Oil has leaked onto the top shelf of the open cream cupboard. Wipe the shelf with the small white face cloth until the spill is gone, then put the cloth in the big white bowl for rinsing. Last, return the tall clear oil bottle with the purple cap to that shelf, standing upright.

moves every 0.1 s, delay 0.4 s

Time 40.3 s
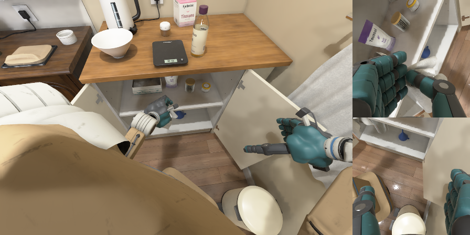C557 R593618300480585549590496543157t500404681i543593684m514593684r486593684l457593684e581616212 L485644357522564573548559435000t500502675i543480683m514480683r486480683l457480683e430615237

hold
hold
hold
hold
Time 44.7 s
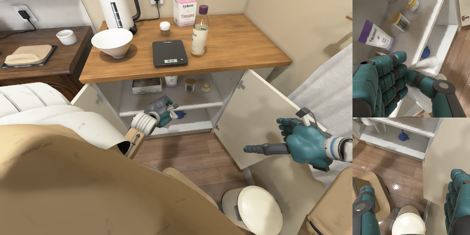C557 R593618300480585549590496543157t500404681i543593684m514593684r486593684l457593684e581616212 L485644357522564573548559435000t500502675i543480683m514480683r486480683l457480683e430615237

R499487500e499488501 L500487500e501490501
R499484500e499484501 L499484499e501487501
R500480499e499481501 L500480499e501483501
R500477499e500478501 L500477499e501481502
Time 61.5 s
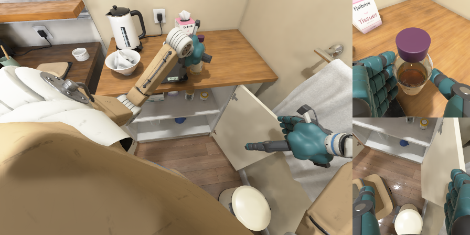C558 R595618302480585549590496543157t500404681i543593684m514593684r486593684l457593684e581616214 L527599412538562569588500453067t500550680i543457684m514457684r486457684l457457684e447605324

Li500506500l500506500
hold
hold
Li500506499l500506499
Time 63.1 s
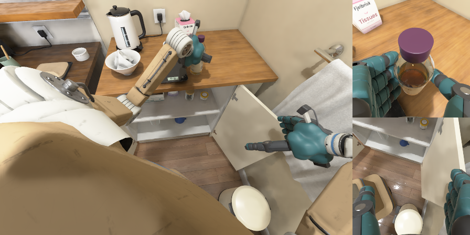C558 R595618302480585549590496543157t500404681i543593684m514593684r486593684l457593684e582616213 L527599412537562569588500453061t500550680i543464683m514464683r486464683l457464683e447605324

L499484496
L500492498
hold
hold
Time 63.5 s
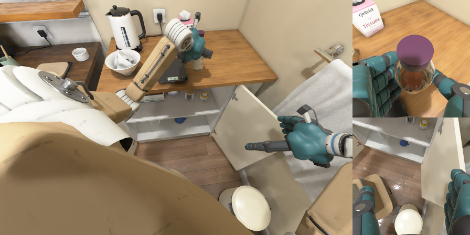C558 R595618302480585549590496543157t500404681i543593684m514593684r486593684l457593684e582616213 L526591410538562569588499453059t500549680i543465683m514465683r486464683l457465683e447602328

hold
L502494477498502500500
L505491456496504500500
L504492447495505501500
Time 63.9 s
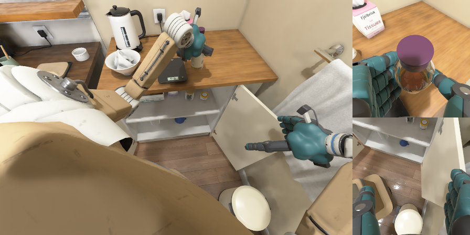C558 R595618302480585549590496543157t500404681i543593684m514593684r486593684l457593684e581616213 L526589410537562569588499453059t500549680i543465683m514465683r486465683l457465683e447600330

L502497448495505502500
L500504450495505503500
L499511452496505504500
L497520455497505503500
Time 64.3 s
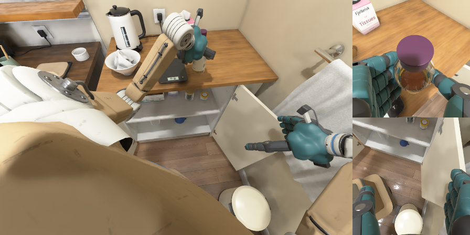C558 R595618302480585549590496543157t500404681i543593684m514593684r486593684l457593684e582616213 L527587398540564565586498450059t500549680i543465683m514465683r486465683l457465683e448602328

L496528459497504502500
L494536466498504500500
L492541474500504499500
L490544480501503499500
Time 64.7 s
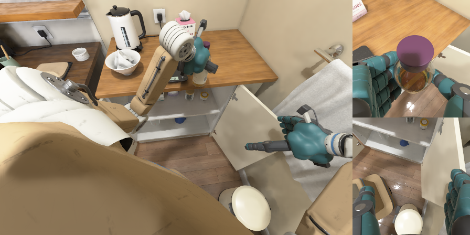C558 R595618302480585549590496543157t500404681i543593684m514593684r486593684l457593684e581616214 L527591377542569559582499443059t500549680i543465683m514465683r486465683l457465683e454609318

L489545483502503499500
L489546486502503499500
L490547488501503499500
L491547490499502499500
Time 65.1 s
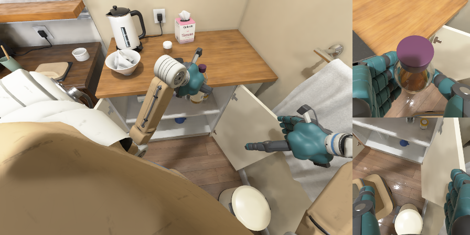C558 R595618302480585549590496543157t500404681i543593684m514593684r486593684l457593684e582616214 L525609364545570555579498438059t500549680i543465683m514465683r486465683l457465683e455621290

L492547493499501499500
L495547498499500499500
L496548504498498499500
L496546511500496499500
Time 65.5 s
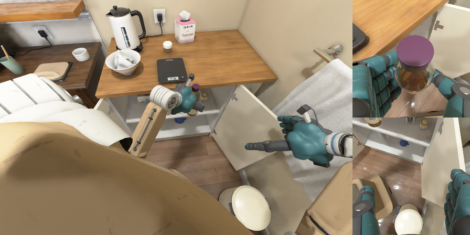C557 R595618302480585549590496543157t500404681i543593684m514593684r486593684l457593684e582616214 L521630359548568555576499435059t500549680i543465683m514465683r486465683l457465683e448623263

L496543517502494499500
L497541523504492500500
L498538527506491500500
L501536530506491500500
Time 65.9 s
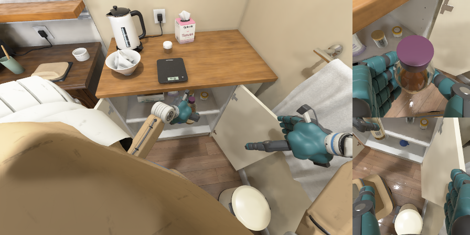C557 R595618302480585549590496543157t500404681i543593684m514593684r486593684l457593684e582616214 L518653360548569554577497436059t500549680i543465683m514465683r486465683l457465683e443622255

L503534533506492500500
L507529537504492500500
L508524540500491500500
L508515545497489500500
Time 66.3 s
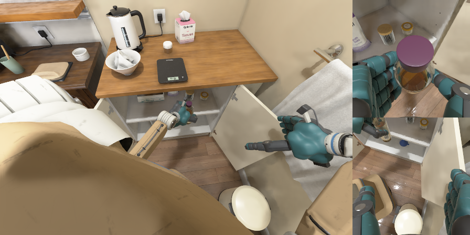C557 R595618302480585549590496543157t500404681i543593684m514593684r486593684l457593684e582616214 L517672371542565564584500445059t500549680i543465683m514465683r486465683l457465683e443622258

L505507547495488501500
L504502545495489501500
L503500539496491501500
L503502530498494501500
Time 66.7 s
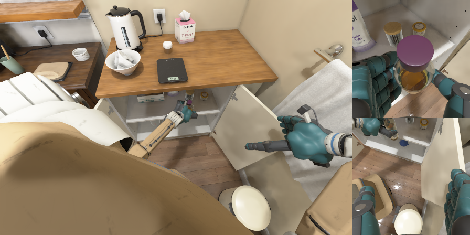C558 R595618302480585549590496543157t500404681i543593684m514593684r486593684l457593684e582616214 L520686387534563570590501456059t500549680i543465683m514465683r486465683l457465683e450623272

L504504522
L503501512
L501496505
hold
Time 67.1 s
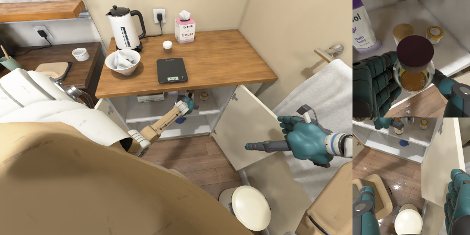C558 R595619302480585549590496543157t500404681i543593684m514593684r486593684l457593684e581616214 L521689405523568570595500469059t500549680i543465683m514465683r486465683l457465683e458620293

hold
hold
hold
L500497500
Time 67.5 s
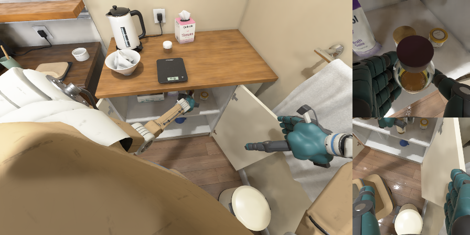C558 R595618302480585549590496543157t500404681i543593684m514593684r486593684l457593684e581616213 L522691410522568570595500470059t500549680i543465683m514465683r486465683l457465683e462618299

L500496501
hold
L500497499
hold
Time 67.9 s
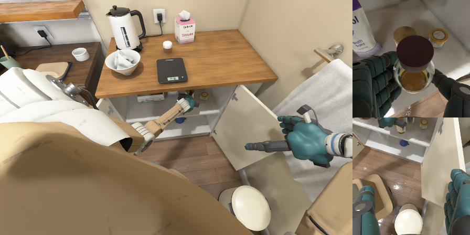C558 R595618302480585549590496543157t500404681i543593684m514593684r486593684l457593684e581616214 L522691410522568570596500470059t500549680i543465683m514465683r486465683l457465683e462618300

hold
L500498499
L500500499
L500502499
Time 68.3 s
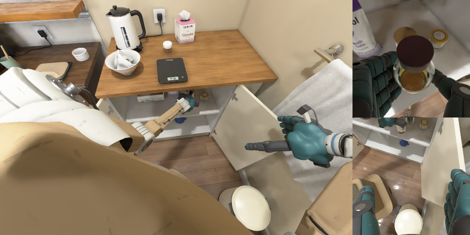C558 R595618302480585549590496543157t500404681i543593684m514593684r486593684l457593684e581616214 L522691411522568570596500470059t500549680i543465683m514465683r486465683l457465683e462618300

L500503499
L500503499
L500502499
L499503498
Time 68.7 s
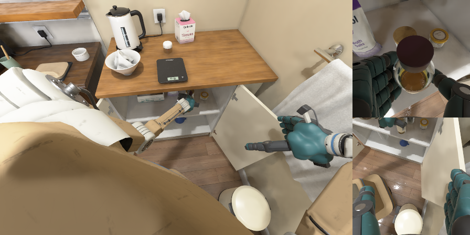C558 R595618302480585549590496543157t500404681i543593684m514593684r486593684l457593684e581616214 L522692411522568570596500470059t500549680i543465683m514465683r486465683l457465683e462618300

L500497499
L499497498
hold
hold
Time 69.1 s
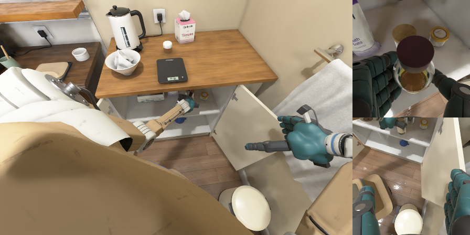C558 R595618302480585549590496543157t500404681i543593684m514593684r486593684l457593684e581616214 L522694411522568570595500470059t500549680i543465683m514465683r486465683l457465683e463617301

hold
hold
Lt500481497i500509498m500509498r500509498l500509498
Lt500492499i500504499m500504499r500504499l500504499
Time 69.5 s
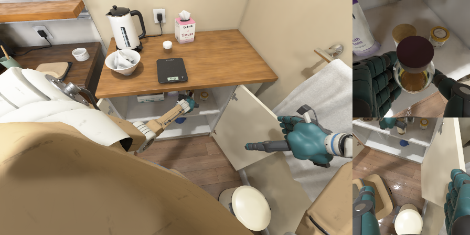C558 R595619302480585549590496543157t500404681i543593684m514593684r486593684l457593684e581616214 L522694411522568570596500470059t500549680i543465683m514465683r486465683l457465683e463617301

L499498499t500501500i500499500m500499500r500499500l500499500
Lt500501500
Lt500501500i500498500m500498500r500498500l500498500
Lt500501500i500498500m500498500r500498500l500498500
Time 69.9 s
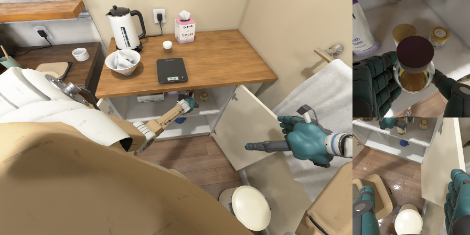C558 R595618302480585549590496543157t500404681i543593684m514593684r486593684l457593684e581616214 L522694411522568570596500470059t500549680i543465683m514465683r486464683l457465683e463617301

Lt500503500i500496500m500496500r500496500l500496500
Lt500510500i500486500m500486500r500485500l500486500
Lt500517500i500481500m500481500r500480500l500481500
L500498499t500519500i500479500m500479500r500479500l500479500
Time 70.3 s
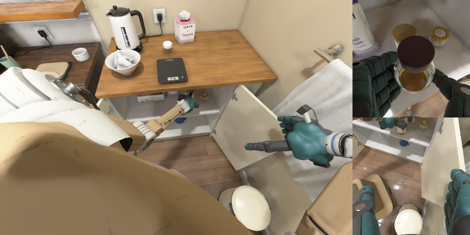C558 R595618302480585549590496543157t500404681i543593684m514593684r486593684l457593684e581616214 L522694411522568570596500470063t500552680i543463684m514463684r486463684l457463684e463617301

Lt500512500
Lt500505500
Lt500499500
Lt500497500
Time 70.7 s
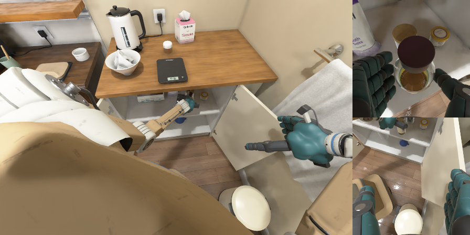C558 R595618302480585549590496543157t500404681i543593684m514593684r486593684l457593684e581616214 L522694411522568570596500470088t500561680i543448684m514448684r486448684l457448684e463617301

Li500499500m500499500r500499500l500499500
hold
hold
hold
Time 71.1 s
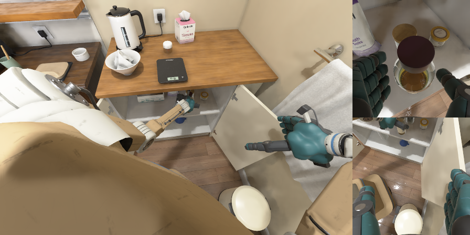C558 R595618302480585549590496543157t500404681i543593684m514593684r486593684l457593684e581616214 L522694411522568570596500470105t500569680i543438684m514438684r486438684l457438684e463617301

hold
hold
hold
hold
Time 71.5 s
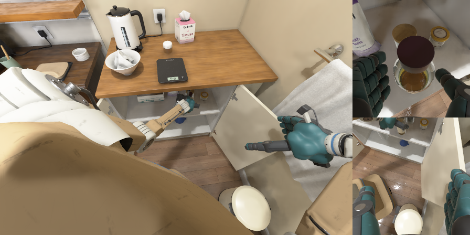C558 R595618302480585549590496543157t500404681i543593684m514593684r486593684l457593684e581616214 L522694411522568570596500470104t500567680i543437684m514437684r486437684l457437684e463617301

L499499499
L497498491
L493497479
L490497470
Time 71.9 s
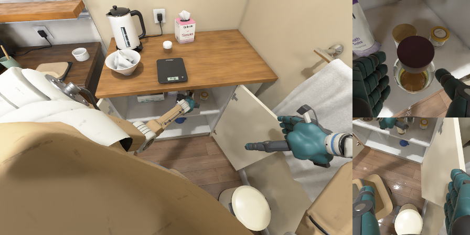C558 R595618302480585549590496543157t500404681i543593684m514593684r486593684l457593684e581616214 L522694411522568570596500470104t500567680i543437684m514437684r486437684l457437684e463617301

L489497466
L487497461
L486497457
L484497452
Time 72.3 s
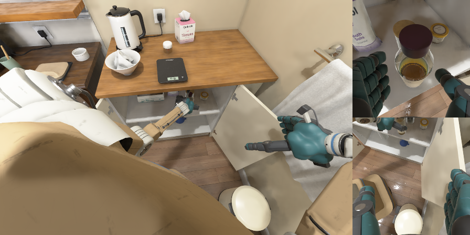C558 R595618302480585549590496543157t500404681i543593684m514593684r486593684l457593684e581616214 L520694405522568570596500470104t500567680i543437684m514437684r486437684l457437684e461619296

L484496450
L488497465
L496498486
hold
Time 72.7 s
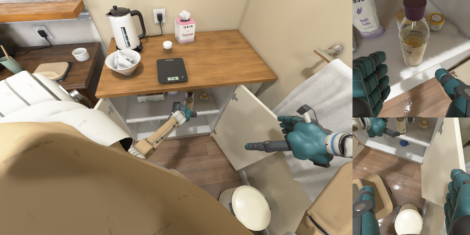C558 R595618302480585549590496543157t500404681i543593684m514593684r486593684l457593684e582616214 L515693387522568570595500470104t500567680i543437684m514437684r486437684l457437684e454623279

hold
hold
hold
L499498498
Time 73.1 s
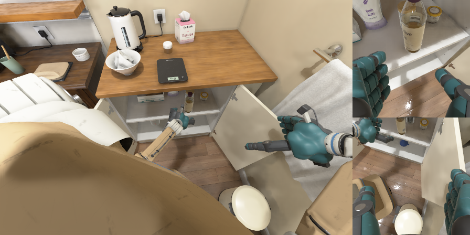C557 R595618302480585549590496543157t500404681i543593684m514593684r486593684l457593684e582616215 L511692376522568570595500470104t500567680i543437684m514437684r486437684l457437684e451623264

L499499498
L499499498
hold
hold
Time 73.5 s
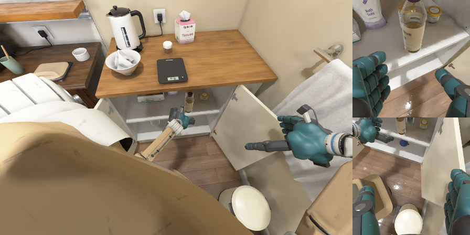C557 R595618302480585549590496543157t500404681i543593684m514593684r486593684l457593684e582616214 L511692375522568570595500470104t500567680i543437684m514437684r486437684l457437684e451623263

hold
hold
hold
hold
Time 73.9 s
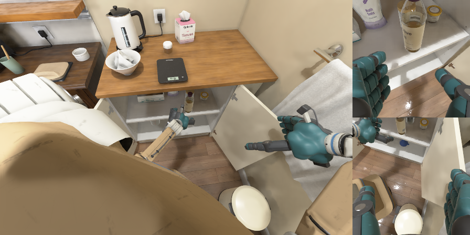C557 R595619302480585549590496543157t500404681i543593684m514593684r486593684l457593684e582616214 L511692375522568570595500470104t500567680i543437684m514437684r486437684l457437684e451623263

hold
hold
hold
hold
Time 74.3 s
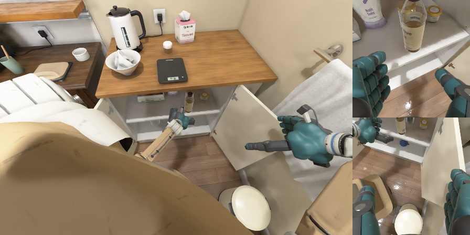C557 R595619302480585549590496543157t500404681i543593684m514593684r486593684l457593684e582616214 L511692375522568570595500470104t500567680i543437684m514437684r486437684l457437684e451623263

hold
hold
hold
hold
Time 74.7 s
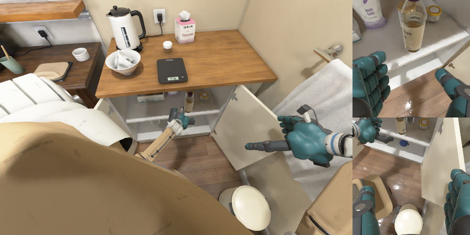C557 R595619302480585549590496543157t500404681i543593684m514593684r486593684l457593684e582616214 L511692375522568570595500470104t500567680i543437684m514437684r486437684l457437684e451623263

hold
hold
hold
hold
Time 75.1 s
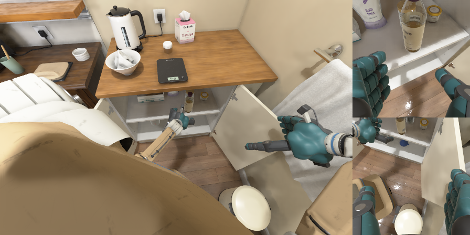C557 R595619302480585549590496543157t500404681i543593684m514593684r486593684l457593684e582616214 L511692375522568570595500470104t500567680i543437684m514437684r486437684l457437684e451623263

done
